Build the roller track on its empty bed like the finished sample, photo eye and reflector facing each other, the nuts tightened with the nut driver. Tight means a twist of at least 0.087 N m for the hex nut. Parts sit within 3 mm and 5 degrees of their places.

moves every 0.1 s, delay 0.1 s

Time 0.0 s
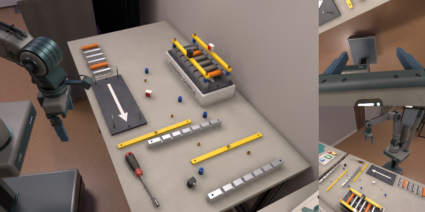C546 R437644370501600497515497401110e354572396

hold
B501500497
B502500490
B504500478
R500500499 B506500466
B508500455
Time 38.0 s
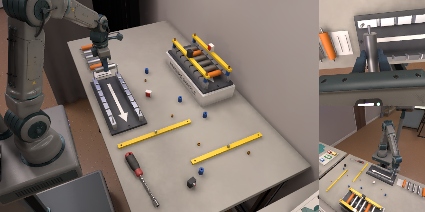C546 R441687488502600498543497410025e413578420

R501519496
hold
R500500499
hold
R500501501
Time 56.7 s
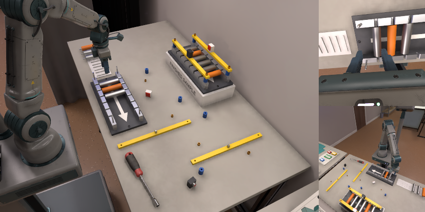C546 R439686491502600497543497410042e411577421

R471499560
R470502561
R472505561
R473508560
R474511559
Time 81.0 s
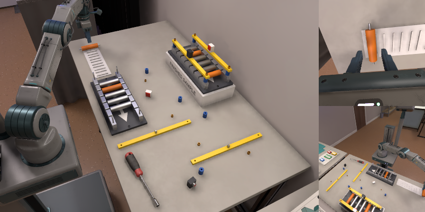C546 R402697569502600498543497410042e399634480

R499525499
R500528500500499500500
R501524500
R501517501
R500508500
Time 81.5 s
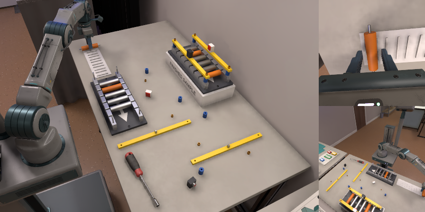C546 R402708569502600497543497410042e400636481

hold
hold
hold
R500499500500500500460
R500499500500500500460
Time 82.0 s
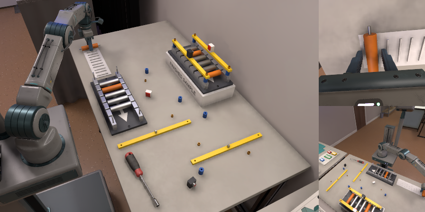C546 R402710569502600498543497410042e400637481

R500500500500500500472
hold
hold
hold
R503493495
R506484487
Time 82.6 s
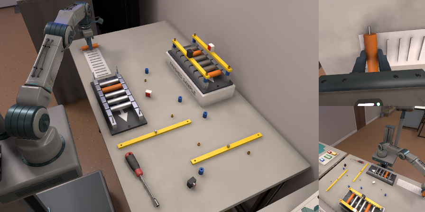C546 R402710569502600498543497410025e400637482

R513476473
R520474459
R524475448e519436459
R525477443e518442456
R526481440e515449454
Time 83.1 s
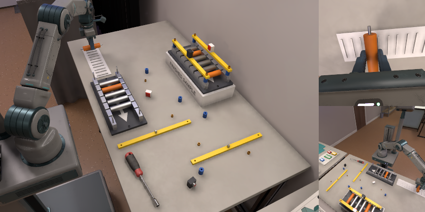C546 R411699551502600498543498410025e406613469

R527483439
R528485438
R528487438
R529489438
R530489439
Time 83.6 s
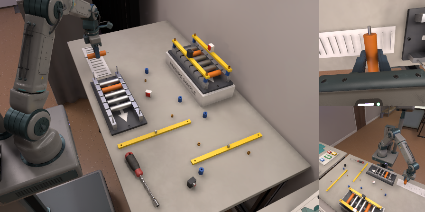C546 R425691520502600498543498410025e412590445

R530489440
R528490440
R527492440
R527493441
R528495440
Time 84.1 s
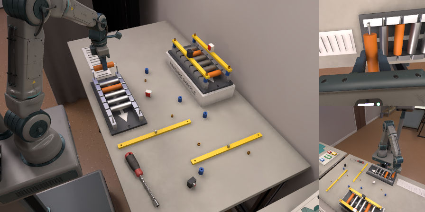C546 R440686490502600498543497410025e411578423

R528497439
R528499439
R528500439
R528502440
R529505441
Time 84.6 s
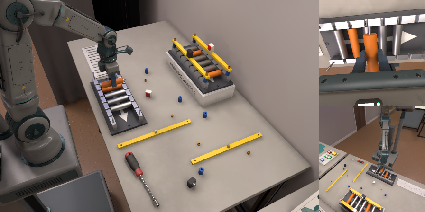C546 R454685459502600498544497410025e407573407

R528510443
R525516448
R516520465
R508521483
R502514495
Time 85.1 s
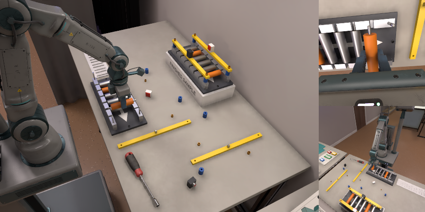C546 R466693435502600498543497410025e409573401

hold
hold
hold
R501507502
R502514503
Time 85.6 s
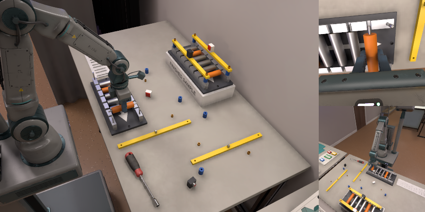C546 R466695435502600498543497410025e411573402

R502520503
R500521501
R499517500
R499511499
R500505499
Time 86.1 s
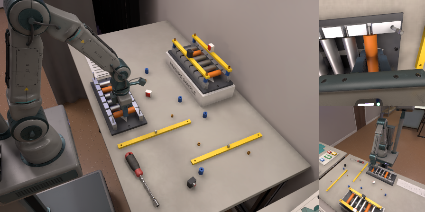C546 R466704435502600497543497410025e418576407

hold
hold
R500501500501500499514
R500501500501500499508
hold
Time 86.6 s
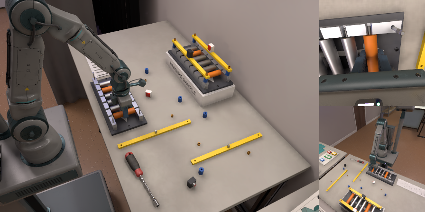C546 R466705435502600498543497410036e419576407

hold
hold
hold
R500489500
R502477497
R513469488499499501500
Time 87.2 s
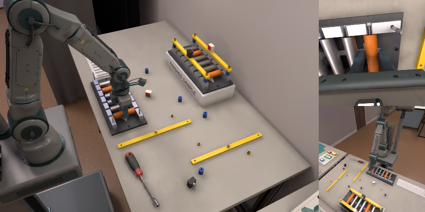C546 R466703435502600498543497410033e418576406

R526470477499498502507
R538475467499496502500
R542481461499496503500
R546487458498496503500
R550490458498495503500
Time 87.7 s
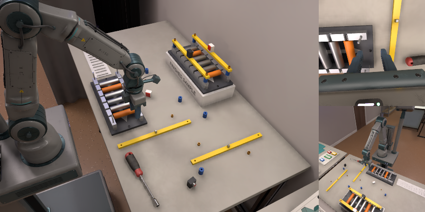C546 R482690421499600497548498412040e417575401

R551493457498495503500
R550495457498496503500
R550497456497496503500
R549498455497495502500
R549501455498495502500
